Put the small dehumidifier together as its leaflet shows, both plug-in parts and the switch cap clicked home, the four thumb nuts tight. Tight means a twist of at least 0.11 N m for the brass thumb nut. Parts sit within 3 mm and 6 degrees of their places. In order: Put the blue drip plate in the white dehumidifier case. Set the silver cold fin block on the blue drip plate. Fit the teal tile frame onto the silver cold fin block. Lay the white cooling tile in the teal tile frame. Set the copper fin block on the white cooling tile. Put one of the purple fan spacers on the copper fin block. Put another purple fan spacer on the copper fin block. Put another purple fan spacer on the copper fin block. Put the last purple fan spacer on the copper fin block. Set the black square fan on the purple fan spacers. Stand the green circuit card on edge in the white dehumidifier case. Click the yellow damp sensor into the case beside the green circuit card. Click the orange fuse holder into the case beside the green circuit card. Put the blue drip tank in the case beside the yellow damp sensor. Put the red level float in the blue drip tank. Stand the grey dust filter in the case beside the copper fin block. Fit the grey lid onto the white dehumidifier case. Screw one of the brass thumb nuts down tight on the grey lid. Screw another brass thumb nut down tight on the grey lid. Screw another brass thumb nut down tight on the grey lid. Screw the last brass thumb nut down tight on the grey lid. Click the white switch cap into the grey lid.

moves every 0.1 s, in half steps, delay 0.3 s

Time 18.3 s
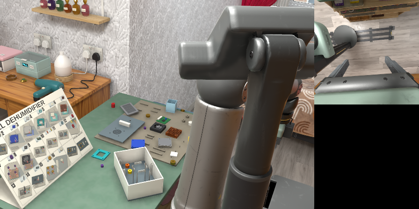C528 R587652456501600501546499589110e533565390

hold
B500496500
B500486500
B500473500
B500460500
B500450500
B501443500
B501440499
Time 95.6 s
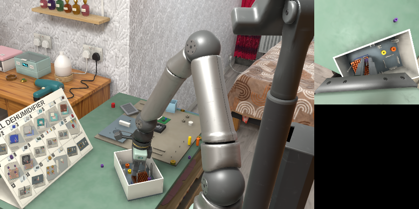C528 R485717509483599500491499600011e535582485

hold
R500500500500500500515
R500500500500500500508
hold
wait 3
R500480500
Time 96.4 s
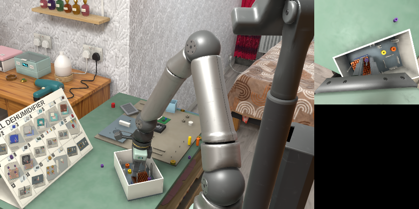C528 R485717509483599500491499600019e535582486

R502458500
R513442508500502498500
R527438522499506496510e544474464
R548456542499510496500
R568482559499510494500
R575502566499510494500
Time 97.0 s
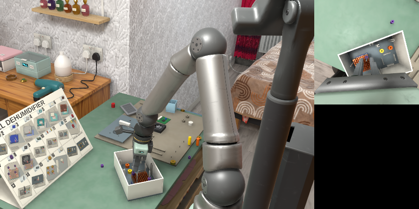C528 R486709510483599500492498600019e539578480

R579514565499512494500
R579520565499512494500
R577524564499510492500
R579524567501512492500
R579524567501512494500
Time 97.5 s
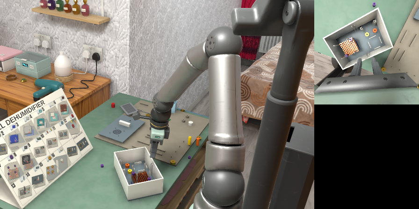C528 R505704525488599500502500600029e549577480

R579522567501512494500
R577522566501510492500
R572524561501510492500
R565528554501510494500
R547526539501508496500
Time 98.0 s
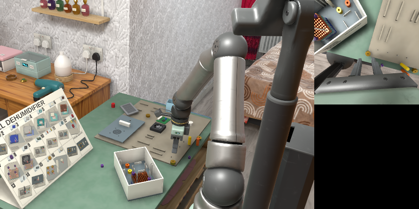C528 R527711543495600501513500599029e555584490

R529520523501504496500
R514514512
R505510505502502498500
R502506500
R500502500500500500500
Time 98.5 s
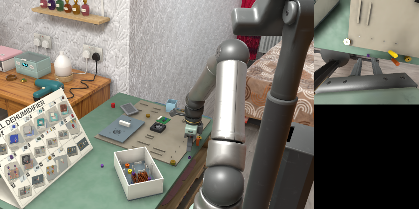C528 R542717555500600501520499598029e559591499

hold
hold
hold
R500518500
R500536502
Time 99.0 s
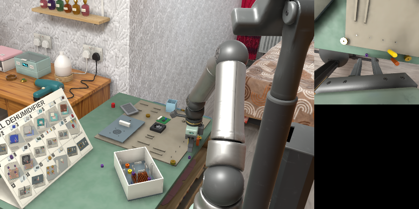C528 R543719556500600501521499598029e559592499

R500542502
R500538500
R500528500
R500520500
R500514498
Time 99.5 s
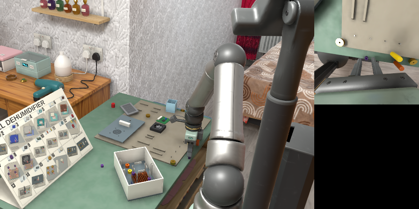C528 R543726556500600501521499598029e559596503

R500510498
hold
hold
R500500500500500500472
hold
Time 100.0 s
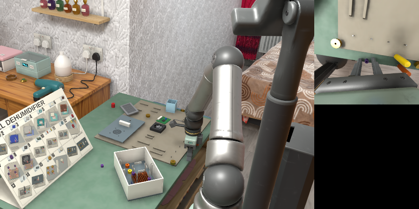C528 R543731556500600501521499598029e558599506

hold
hold
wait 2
R500484500
R500468500
R501450496
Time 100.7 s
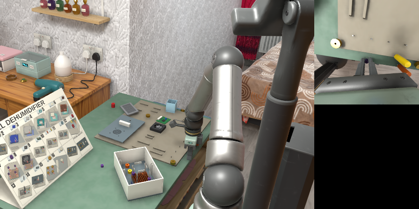C528 R543731556500600501521499598011e558599506

R499440494
R492442489
R484454483
R484470483
R486482486
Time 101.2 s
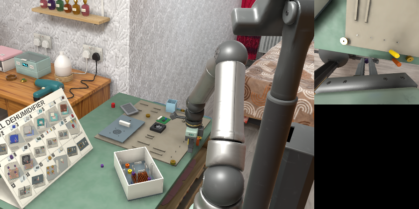C528 R542719555500600502521498598011e559592500

R491492493
hold
hold
R486492484
R471482465500498500500
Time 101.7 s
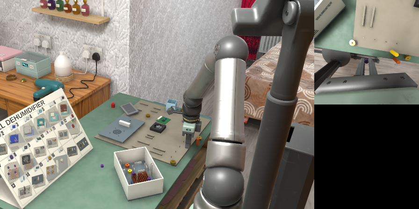C528 R539713552500600501521499598011e557587494

R453478448
R441482434
R434484427500498500500
R432488429e473476464
R434490431
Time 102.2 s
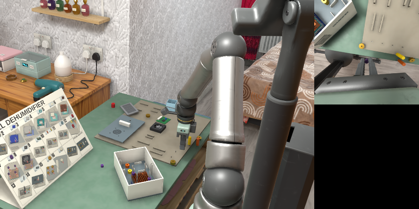C528 R531709543500600502520498598011e554583489

R436490430
R434490425498498500500
R434490425
R434488425500498502500
R434488425500498502500
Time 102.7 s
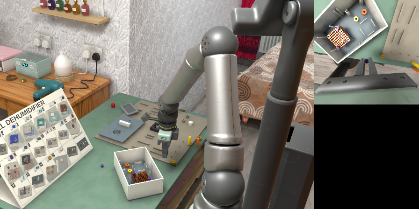C528 R512706523501600502519498598011e545576479

R437494432
R444500439
R460504454500498500500
R476506470
R488508486
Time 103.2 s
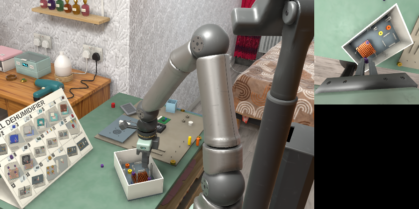C528 R494703503500600502518498598011e537573469

R495508495
R498506498
hold
hold
hold
